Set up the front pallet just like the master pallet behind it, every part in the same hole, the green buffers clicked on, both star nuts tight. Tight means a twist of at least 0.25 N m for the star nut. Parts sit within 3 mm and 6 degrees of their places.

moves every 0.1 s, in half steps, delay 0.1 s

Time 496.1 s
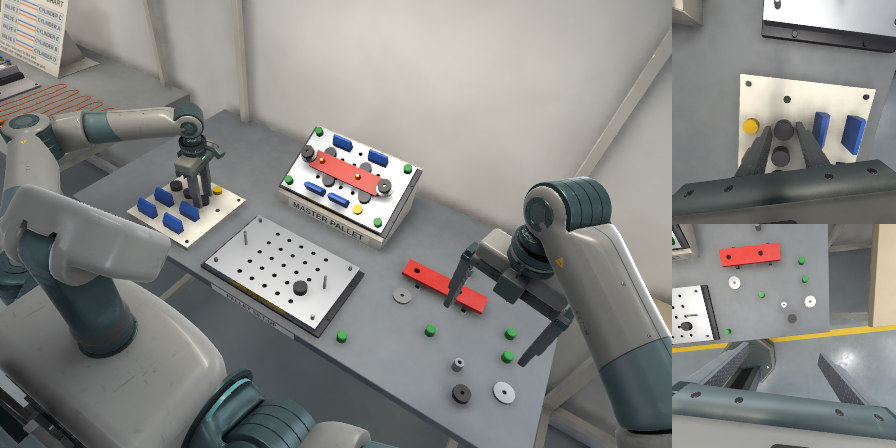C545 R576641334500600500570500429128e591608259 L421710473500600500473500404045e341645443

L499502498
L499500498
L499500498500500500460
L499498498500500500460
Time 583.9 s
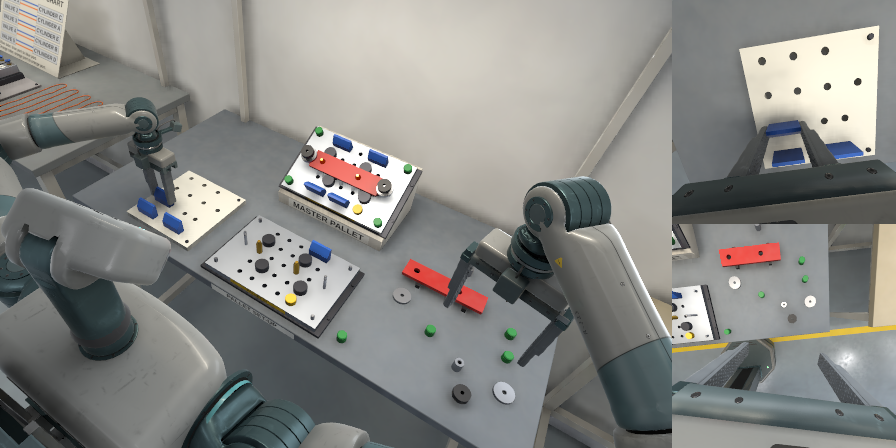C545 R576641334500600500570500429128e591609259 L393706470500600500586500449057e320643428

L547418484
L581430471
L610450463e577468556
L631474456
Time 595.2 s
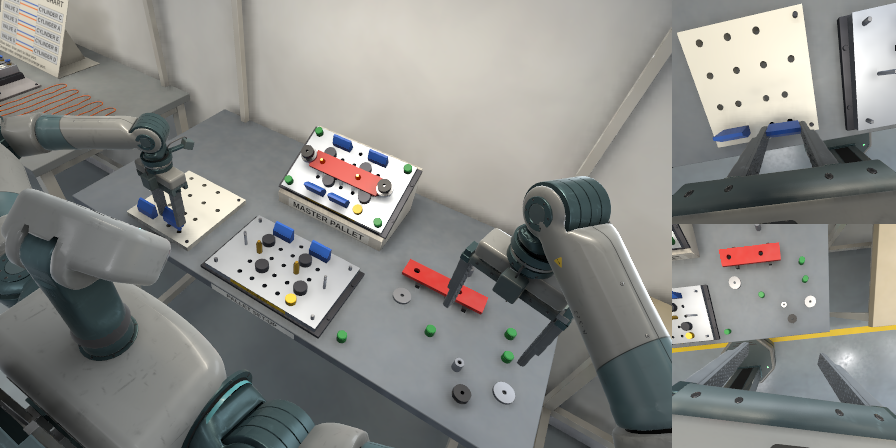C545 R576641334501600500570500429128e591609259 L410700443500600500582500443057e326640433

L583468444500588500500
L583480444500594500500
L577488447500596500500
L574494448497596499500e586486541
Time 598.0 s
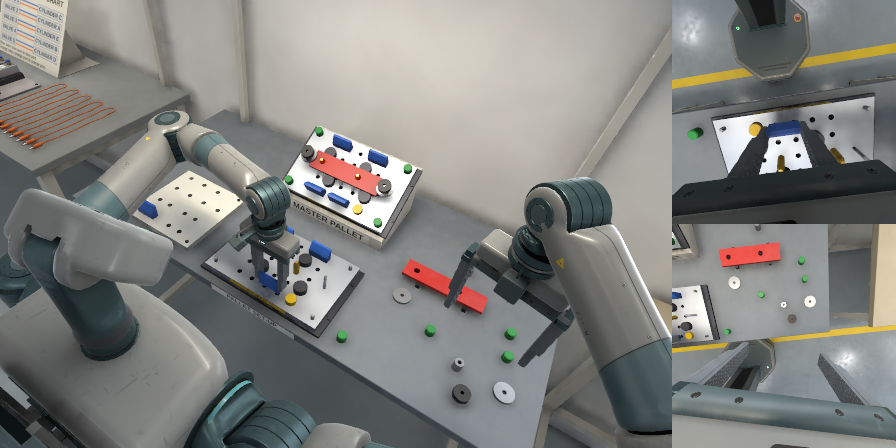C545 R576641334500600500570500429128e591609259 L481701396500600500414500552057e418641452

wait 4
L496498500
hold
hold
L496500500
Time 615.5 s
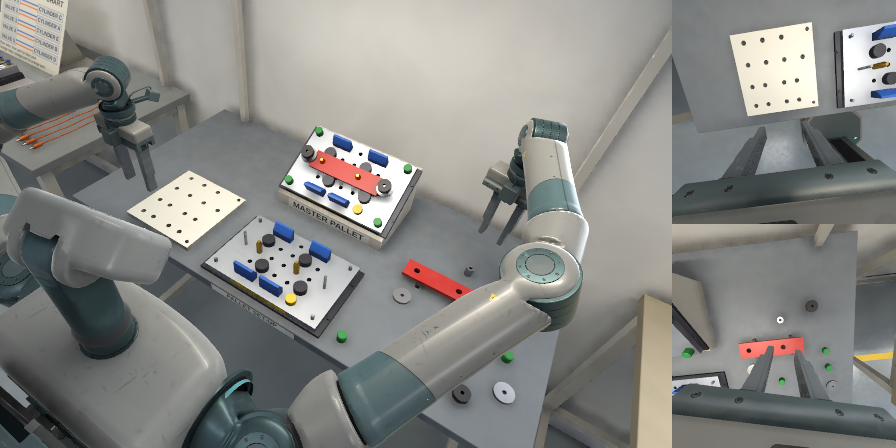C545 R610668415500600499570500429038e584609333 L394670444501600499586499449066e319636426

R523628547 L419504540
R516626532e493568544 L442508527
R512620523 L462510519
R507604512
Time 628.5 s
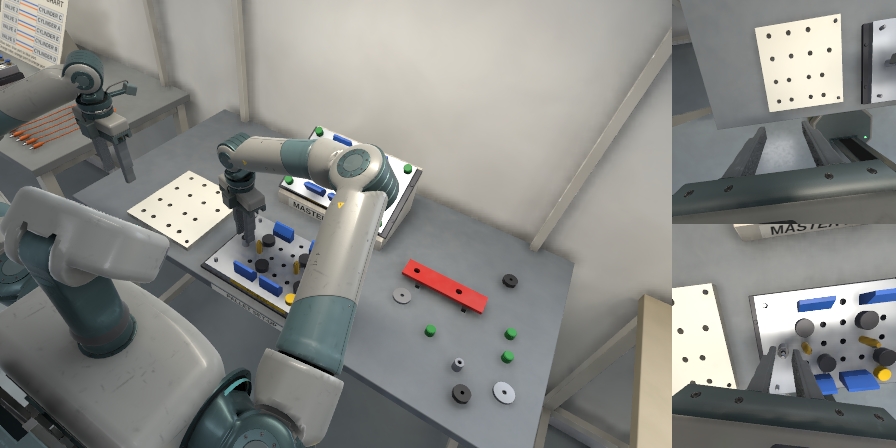C545 R460698432500600500570500428030e525605381 L379672451500600500586500449066e310640417

R572452455500512500500
R599472442500518500500e588466446
R616484430500524500508e600466435
R622490425500528500500e603470427
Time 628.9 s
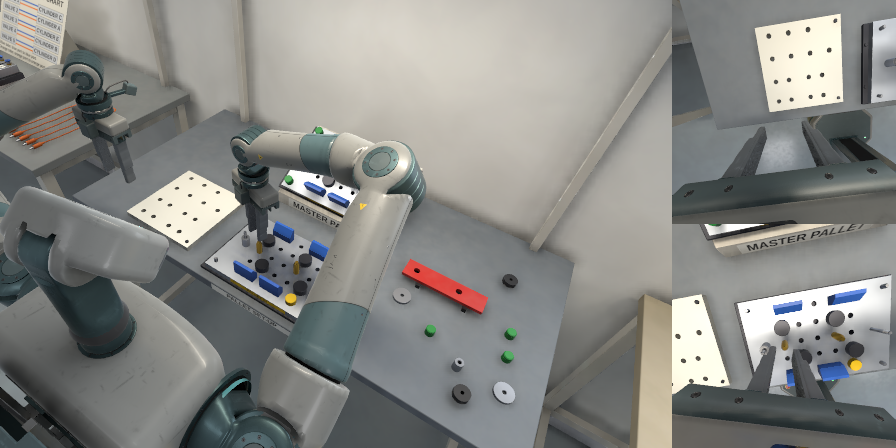C545 R474692424500600501563501422038e537599373 L380672451500600500586500449066e310640417

R626494423500532500500e604476422
R626496423500534500500e603480416
R626498423498536501500e598484414
R626498423498538501500e594488409
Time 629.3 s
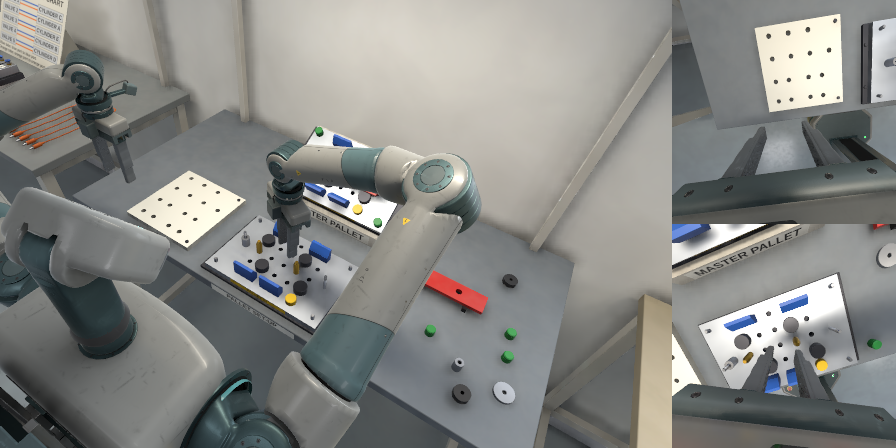C545 R494691412500600501548501412038e555594358 L380672451500600500586500449066e310640417

R626500423497540499500e589492404
R628500423497542499500e585496400
R626498423499542498500e581498395
R626498423499544498500e577502392
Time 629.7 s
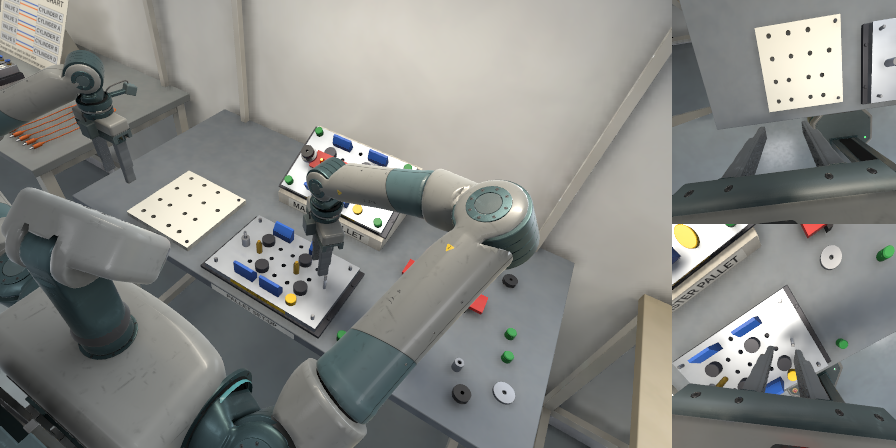C545 R515691400500600501526501403038e570593342 L380672451500600500586500449066e310640417

R626498423499544498500e573506387
R626500423498544501500e566510386
R626498423498542501500
R626498423500542500500e566536380
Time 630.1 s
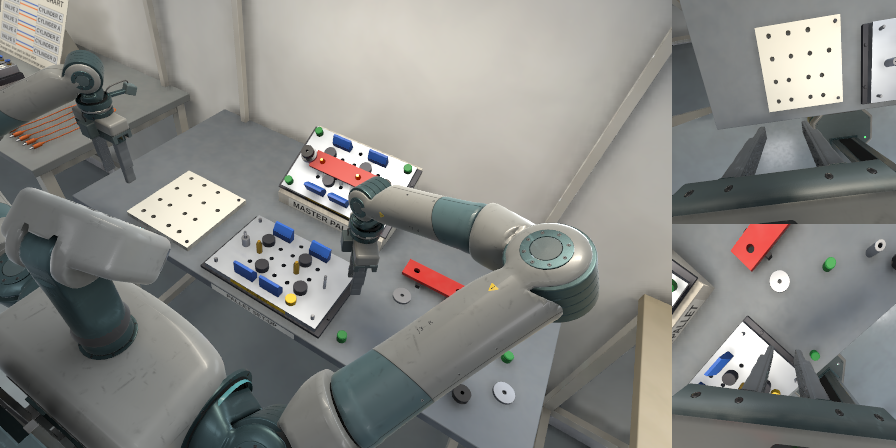C545 R535691388499600501502501400038e581594322 L380672451500600500586500449066e310640417

R626498423499542498500e567552377
R626500423499542498500e560560378
R629502424499540498500e554572378
R629502424499538498500e544570381
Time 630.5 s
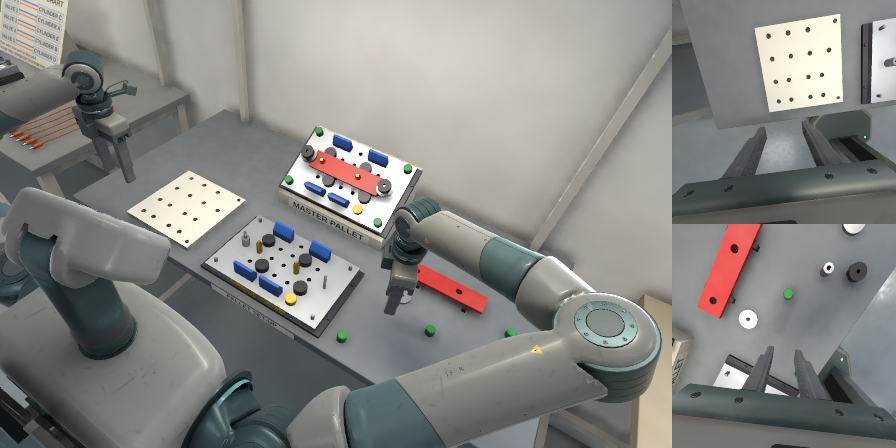C545 R553691377500600501481501402038e590601306 L380672451500600500586500449066e310640417

R628502423497536499500e535568385
R626506423497534499500e529574391
R623514427499530498500
R616528430499526498500
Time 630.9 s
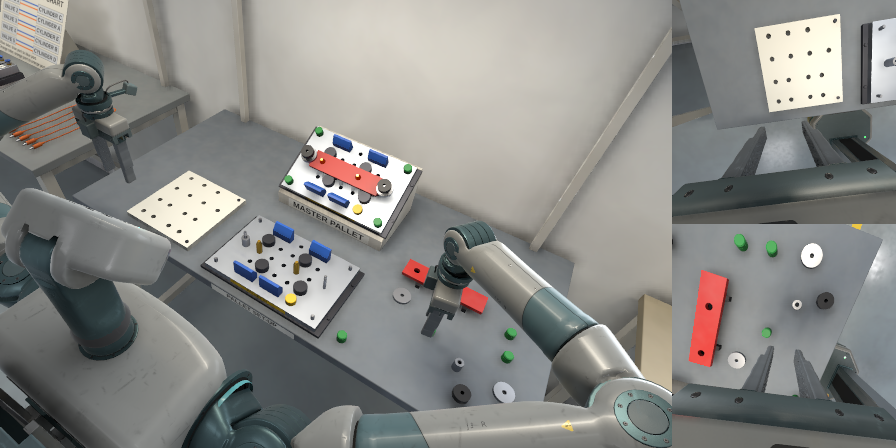C545 R576692364499600500460500408038e597616282 L380672451500600500586500449066e310640417

R604542437499522498500
R580554452499516498500
R555558467499512498500
R531552480
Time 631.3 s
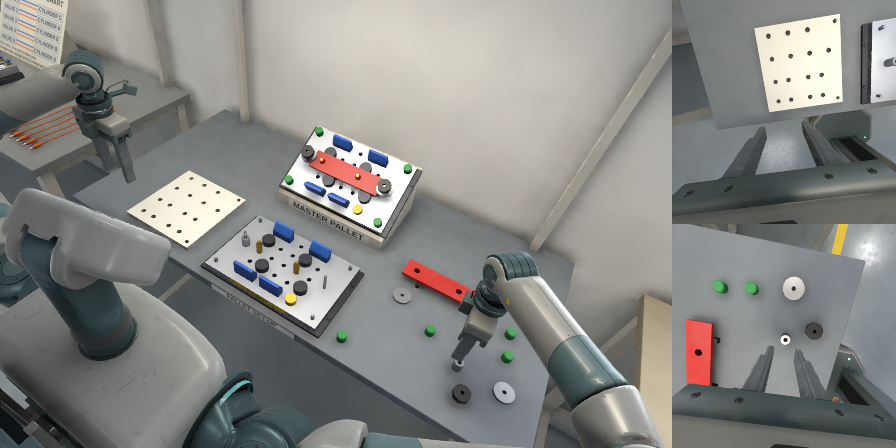C545 R590700356499600500450500413038e598625271 L380672451500600500586500449066e310640417

R513540490e505530496
R505522496
R501510497
hold
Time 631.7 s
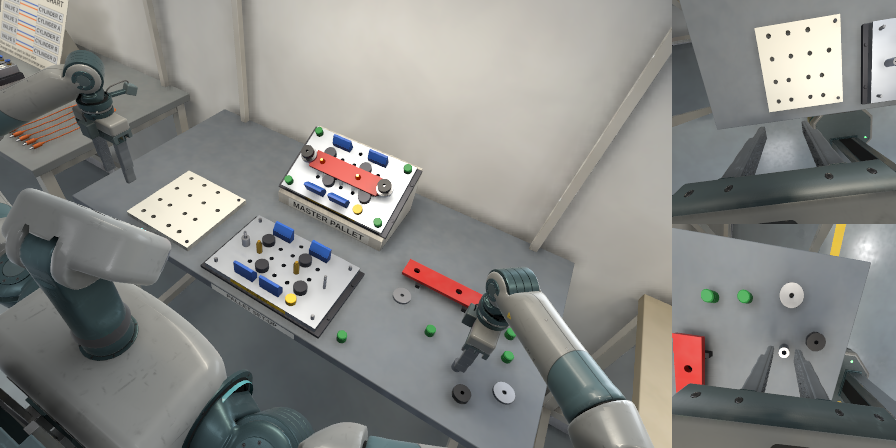C545 R592706354500600500449500414038e599629270 L380672451500600500586500449066e310640417

hold
hold
hold
R498498501
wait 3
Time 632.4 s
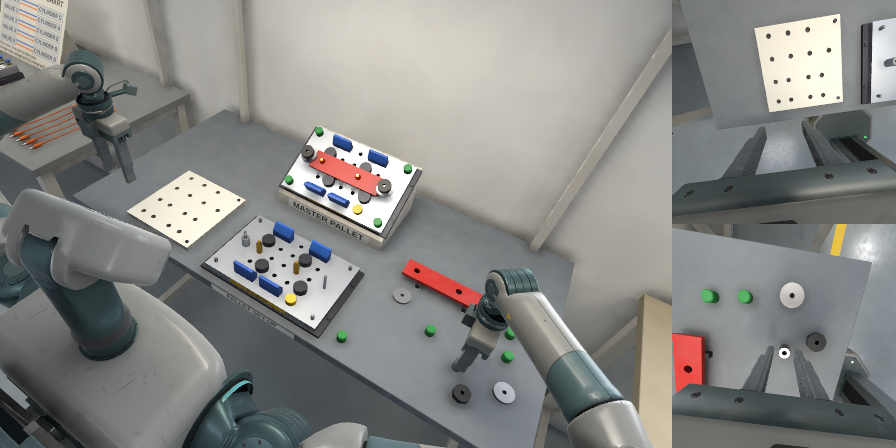C545 R592706355500600500449500414038e599629270 L380672451500600500586500449066e310640417

hold
R496502500
R493506499
R493516499
R495522498
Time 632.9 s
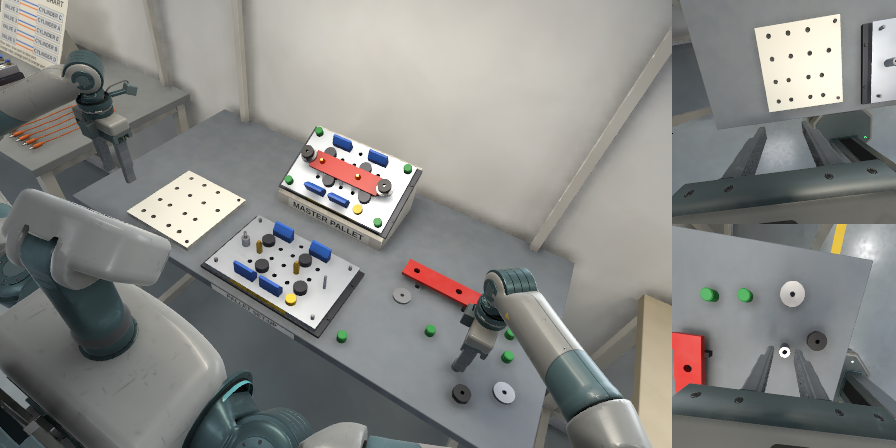C545 R592707355500600500449500414038e599629271 L380672451500600500586500449066e310640417

R497530499
R499532498
R499528498
R499518498
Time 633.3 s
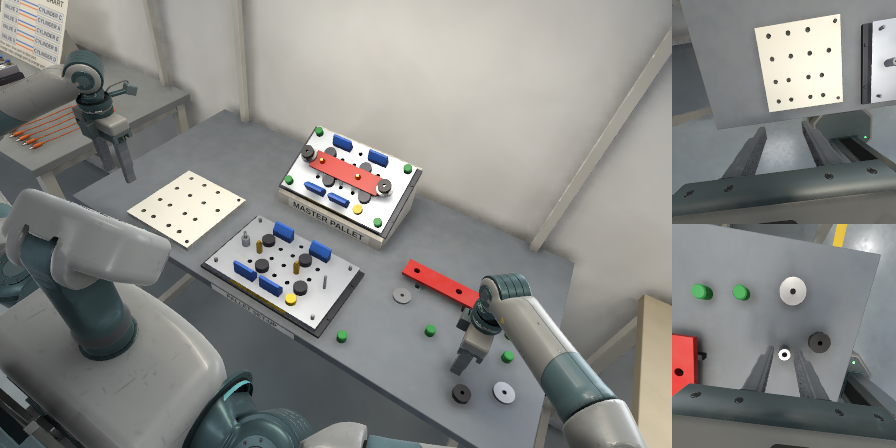C545 R591712355500600500449500414038e599630271 L380672451500600500586500449066e310640417

R499510498
hold
hold
R499498498500500500462
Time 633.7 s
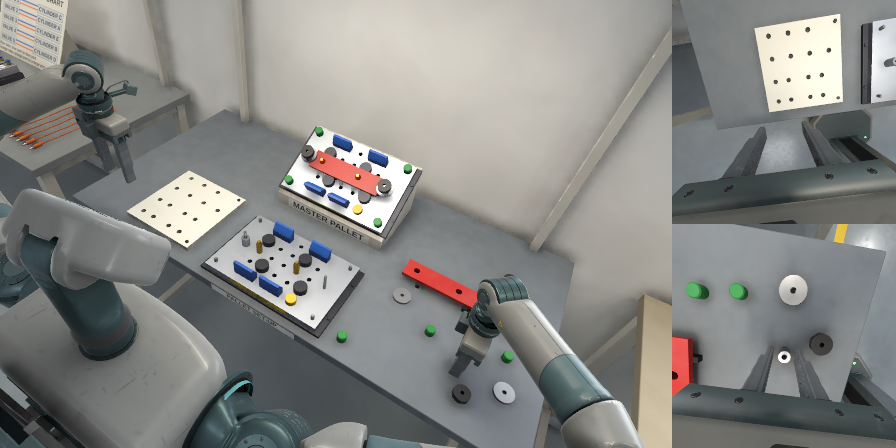C545 R591713355500600500449500414038e600631271 L380672451500600500586500449066e310640417

hold
hold
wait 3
R497480499
R494458502
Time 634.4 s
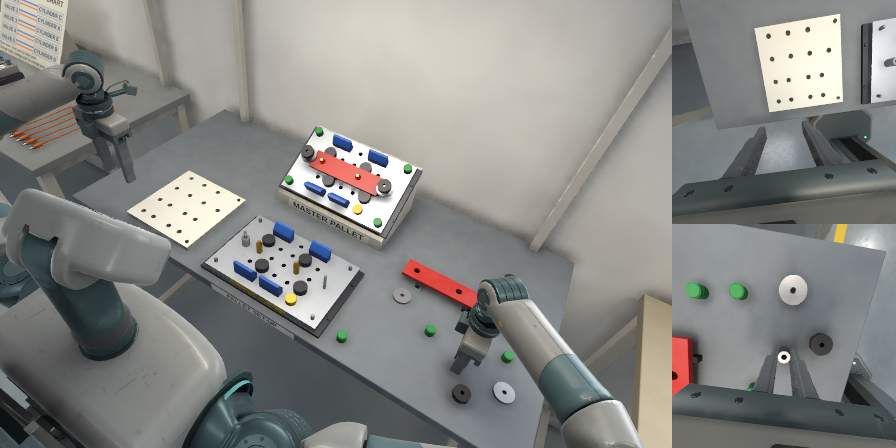C545 R591713355500600500449500414021e600631271 L380672451500600500586500449066e310640417

R481428511
R460410519e496458521
R435408535e496448545
R411416547e494440566
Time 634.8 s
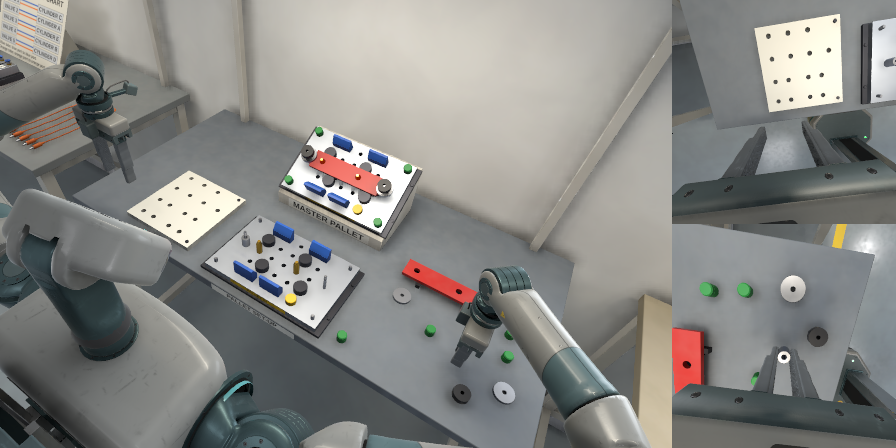C545 R589704356500600500449500414021e599628272 L380672451500600500586500449066e310640417

R395436559e493440584
R384452564e488442599
R381466567501500502500e483442606
R378476566
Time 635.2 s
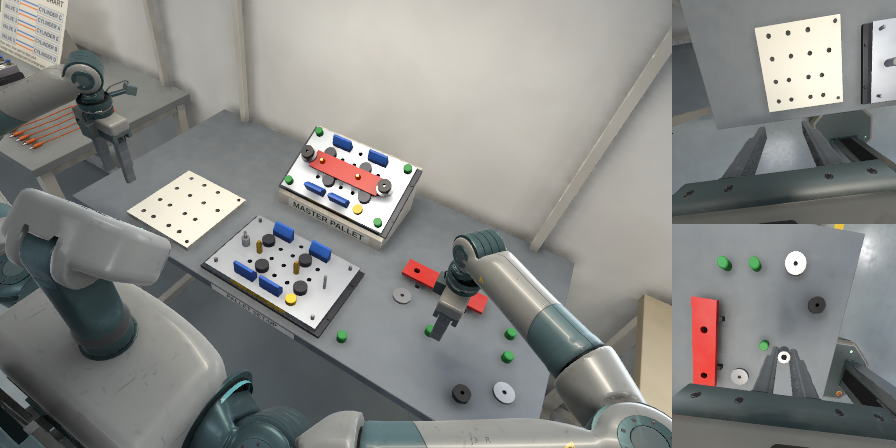C545 R574693365501600500449500414021e598618284 L380672451500600500586500449066e310640417

R376484567
R375490568
R375494568e461462626
R375496569e453462627
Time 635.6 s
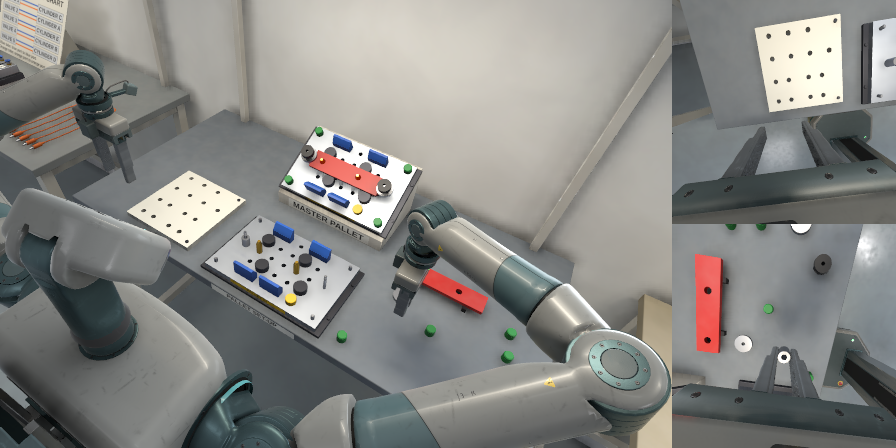C545 R551689378501600500449500414021e592608308 L380672451500600500586500449066e310640417

R375498569e446466626
R376500567e441472624
R382500564e437478617
R391500560e436482609
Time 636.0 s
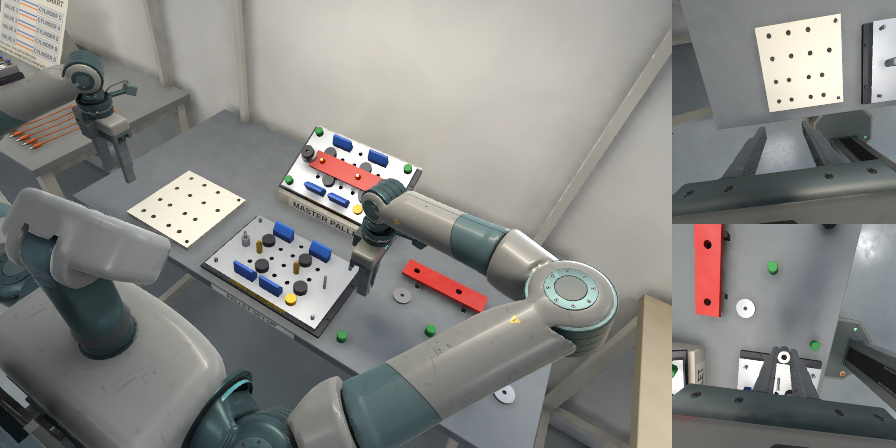C545 R531689390500600500449500414021e583603329 L379672451500600500586500449066e310640417

R407504551
R424508540
R450514526
R472518512
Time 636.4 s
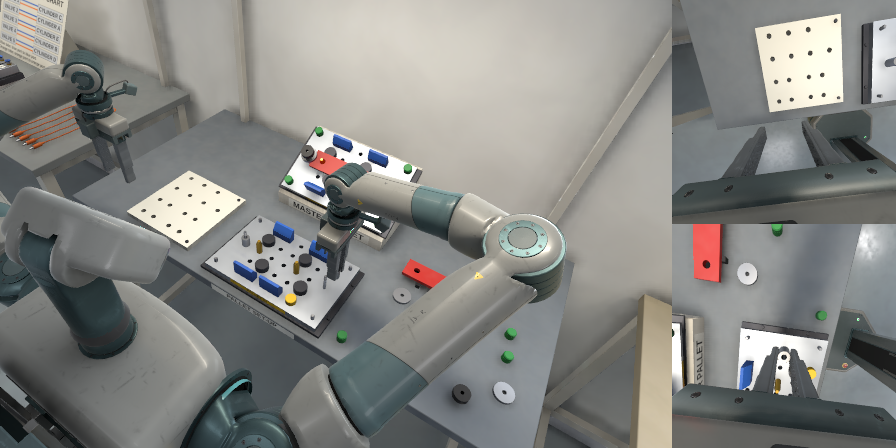C545 R517690398500600500449500414021e576601340 L379672451500600500586500449066e310640417

R491514504
hold
hold
hold
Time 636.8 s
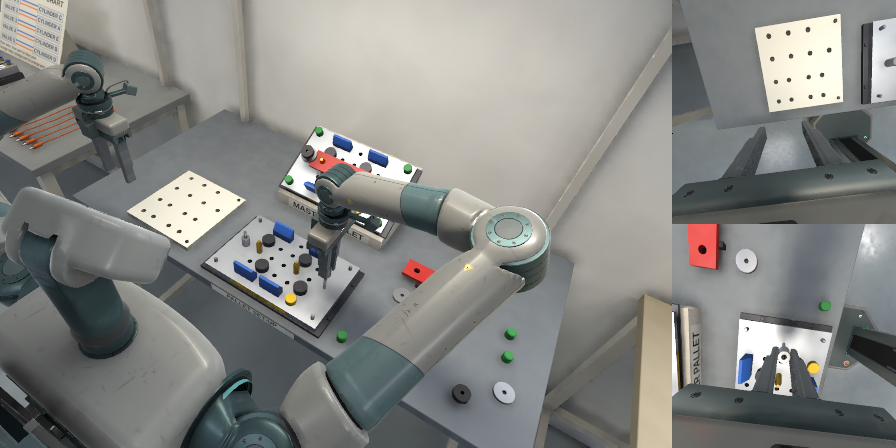C545 R514693400500600500449500414021e574602344 L380672451500600500586500449066e310640417

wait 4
R503498497
hold
hold
hold
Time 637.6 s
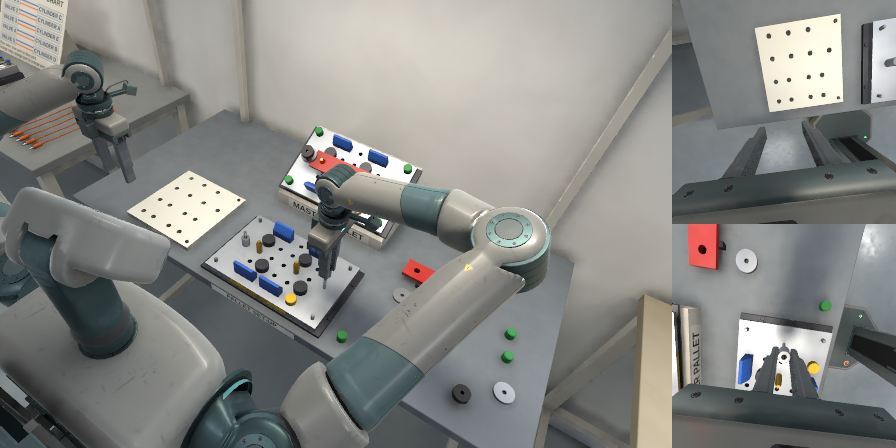C545 R514693400500600500449500414021e574603344 L379672451500600500586500449066e310640417

hold
R498500496
R497502497
R497504499
R499508498
R501510497
R501512497
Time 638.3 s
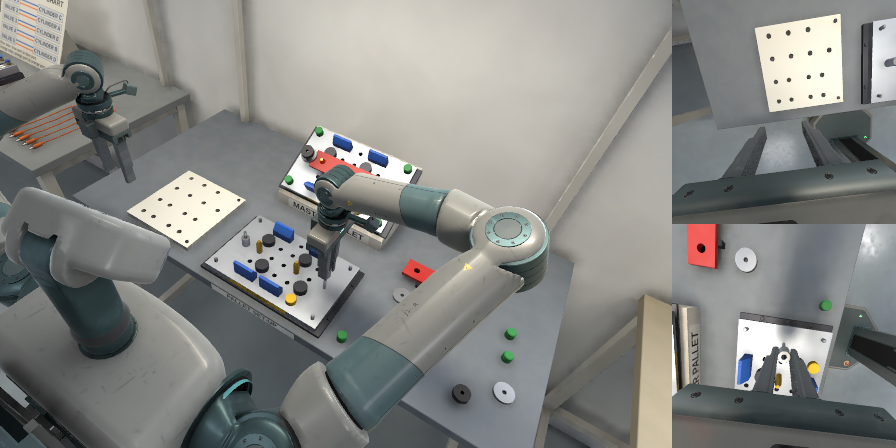C545 R514694400500600500449500414021e574603344 L379672451500600500586500449066e310640417

R501512497
R500514496
R500514496
R500512496
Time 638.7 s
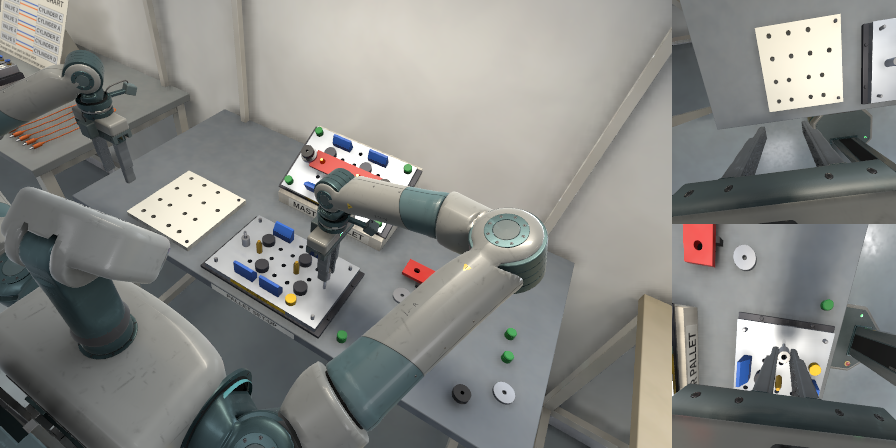C545 R513696400500600500449500414021e574605345 L379672451500600500586500449066e310640417

R501512497
R501512497
R501514497
R501514497
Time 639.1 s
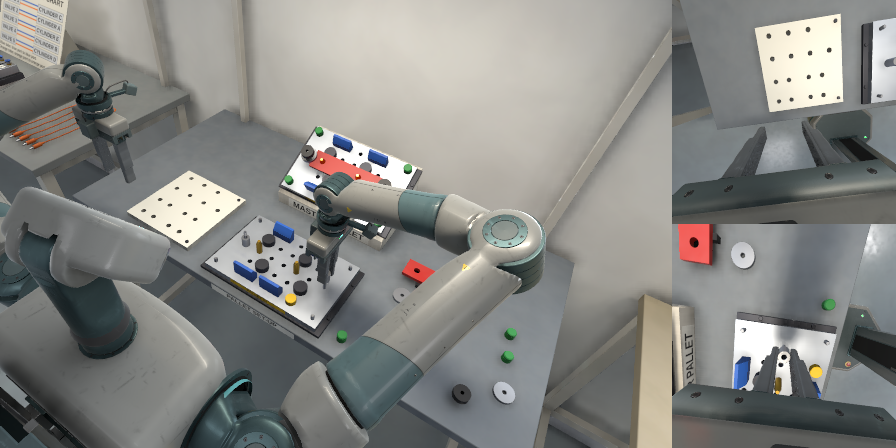C545 R513698400500600500449500414021e574606346 L379672451500600500586500449066e310640417

R501514497
R500512496
R500512496
R501512497
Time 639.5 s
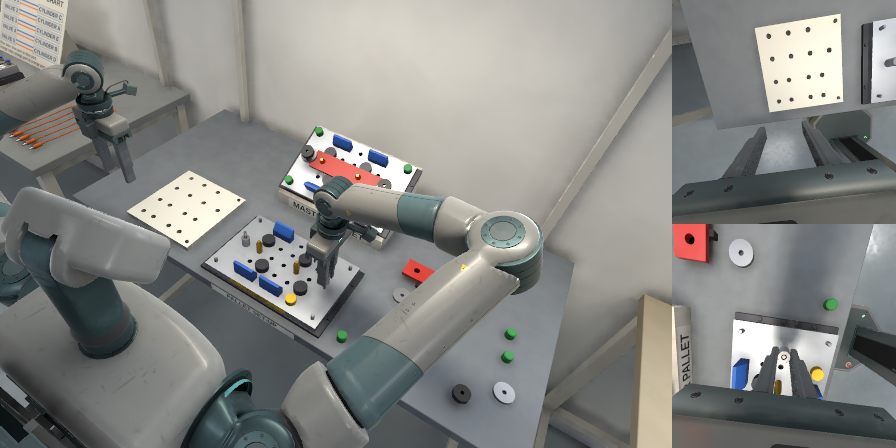C545 R513701400500600500449500414021e575607346 L380672451500600500586500449066e310640417

R501512497e496504506
R501512497
R501512497
R501512497
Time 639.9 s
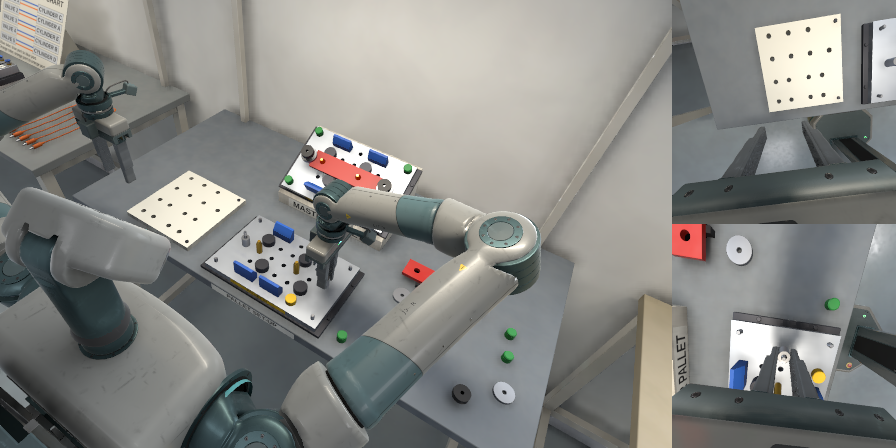C545 R513703400500600500449500414021e574608347 L380672451500600500586500449066e310640417

R501512497
R501512497
R501514497
R501514497
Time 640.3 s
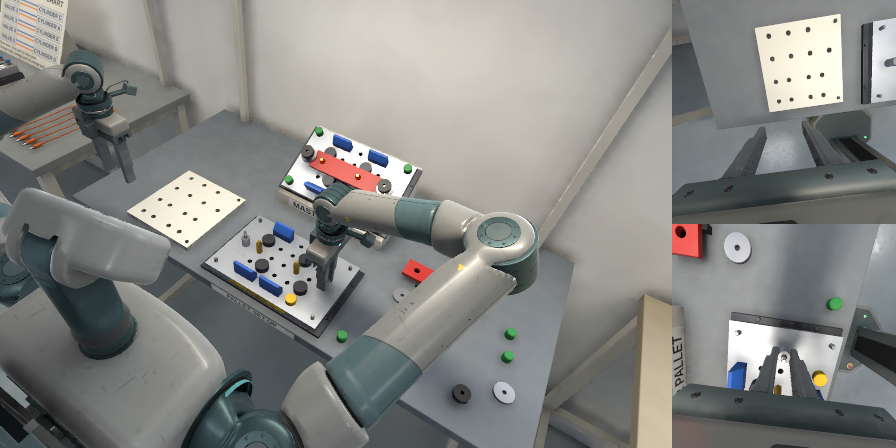C545 R513705400500600500449500414021e574609348 L380672451500600500586500449066e310640417

R501510497
R500506496
hold
hold
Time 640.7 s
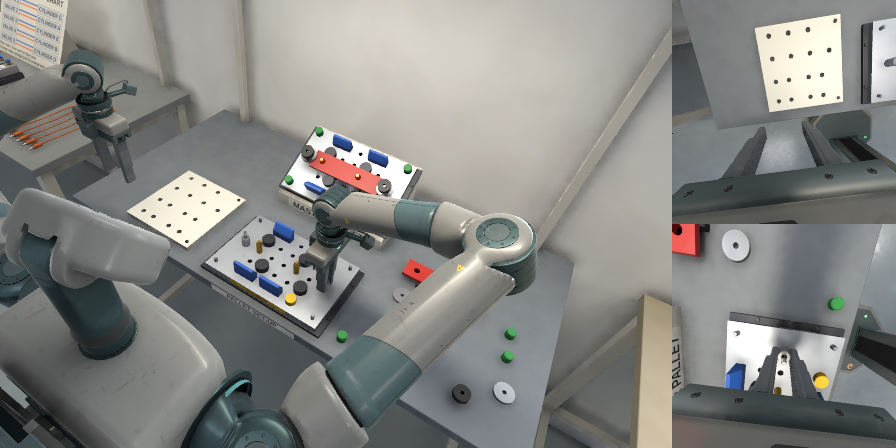C545 R513707400500600500449500414021e574610348 L379672451500600500586500449066e310640417

R501502497500500500510
R501498497500500500509
hold
hold
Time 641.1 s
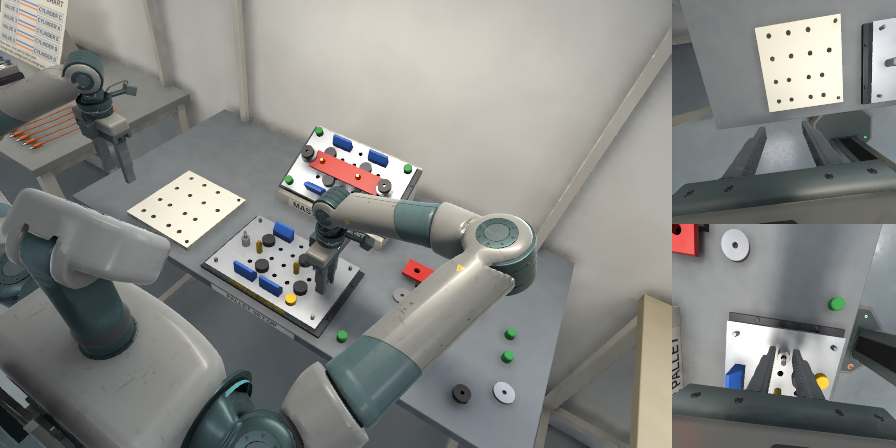C545 R513707400500600500449500414030e574610348 L380672451500600500586500449066e310640417

hold
hold
hold
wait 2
R500478496
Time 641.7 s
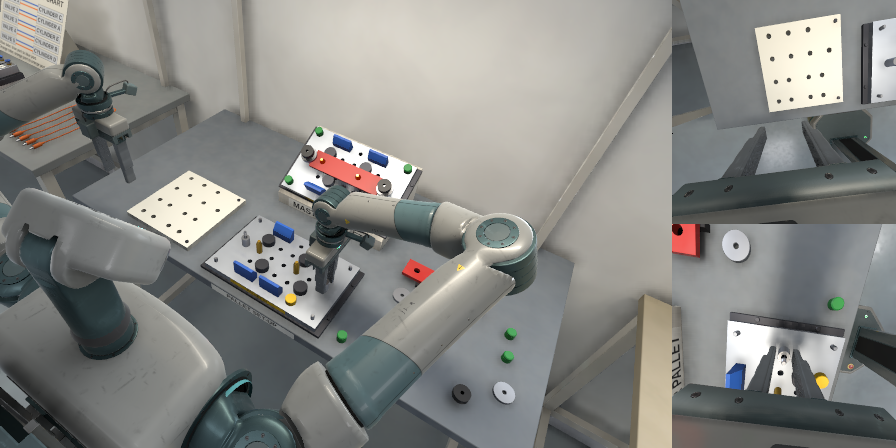C545 R513707400500600500449500414030e574610348 L380672451500600500586500449066e310640417

R500456496
R503432497
R510422498e499460477
R536432502e510472467
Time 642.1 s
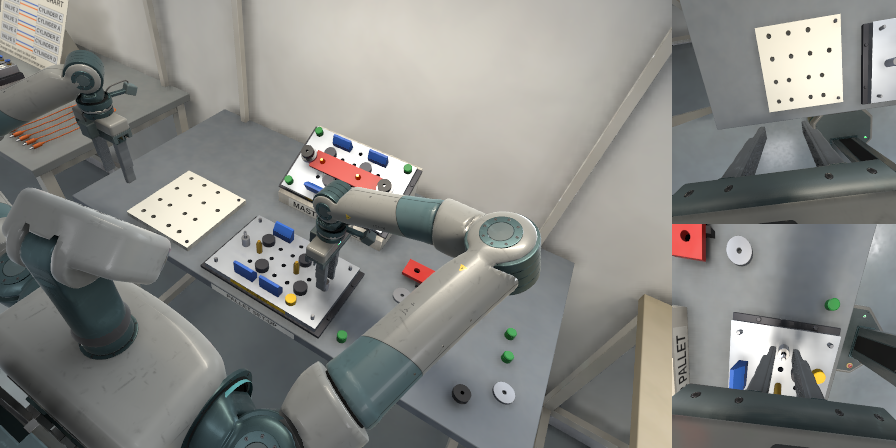C545 R514700400500600500449500414030e574605345 L380672451500600500586500449066e310640417

R568450505e525488457
R602470510e540508446
R627482512500500500540e546520441
R641492513500500500540e546526441
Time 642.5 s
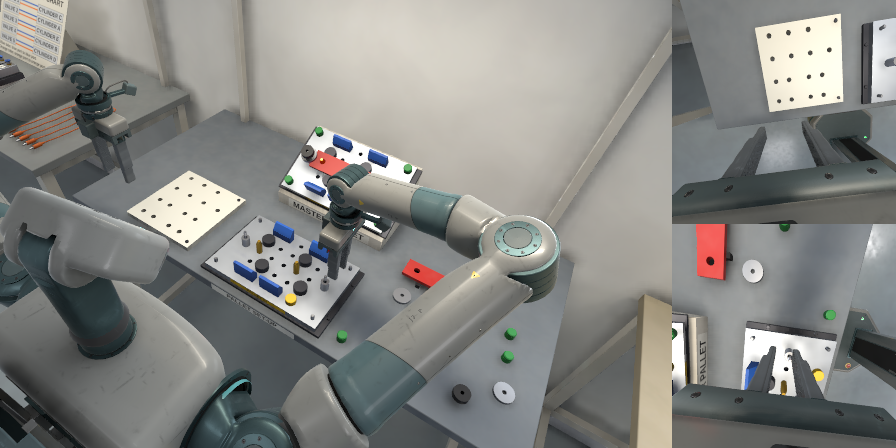C545 R525692401500600500449500414030e580605336 L379672451500600500586500449066e310640417

R645496513500500500530
R645498513
R646498515
R648500514
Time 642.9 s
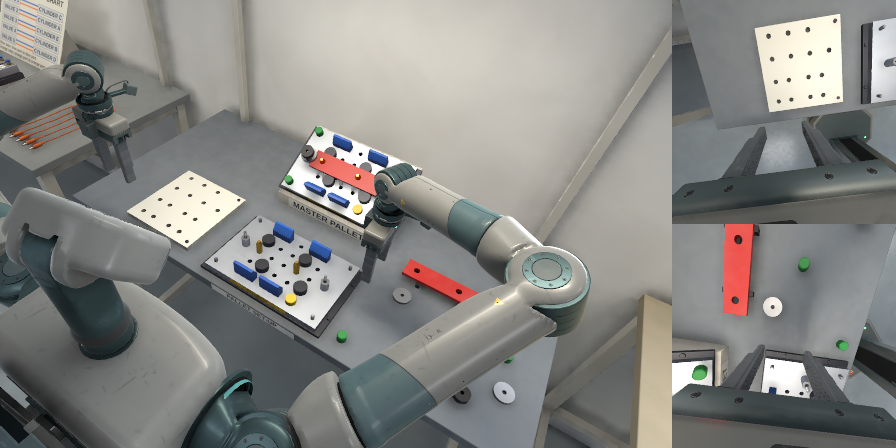C545 R545691404499600500449500414071e585608329 L380672451500600500586500449066e310640417

R648504514e520526476
R646510515
R643518514
R634532512
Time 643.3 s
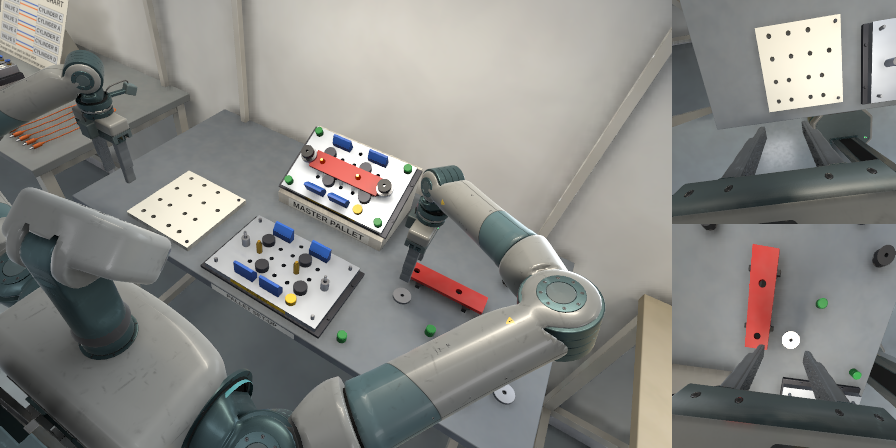C545 R572692407499600500449499414071e590615324 L380672451500600500586500449066e310640417

R620546511
R591558508
R563562505
R534554503
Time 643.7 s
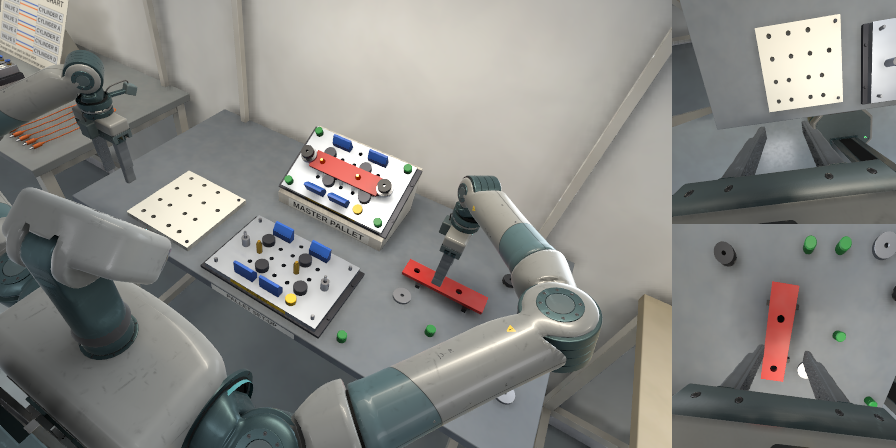C545 R589698409499600500449499414071e592620324 L380672451500600500586500449066e310640417

R515542500
hold
R502510499
hold
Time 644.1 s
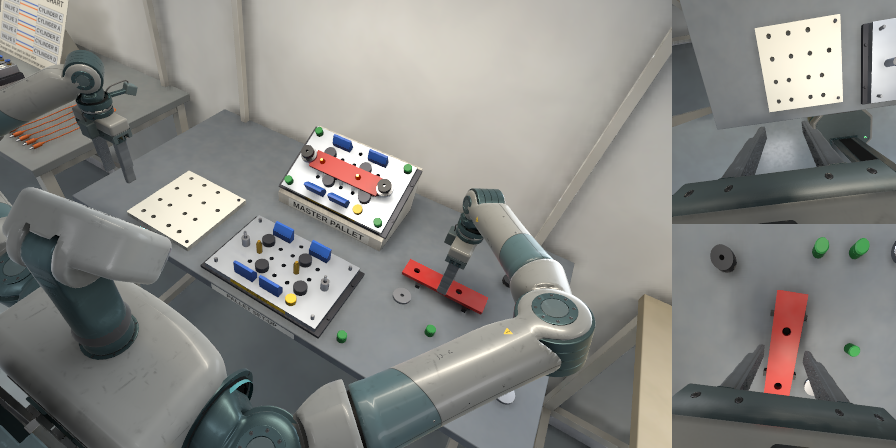C545 R593706409500600500449500414071e592625325 L380672451500600500586500449066e310640417

hold
hold
R499512498
R497524499
R497530499e498510510
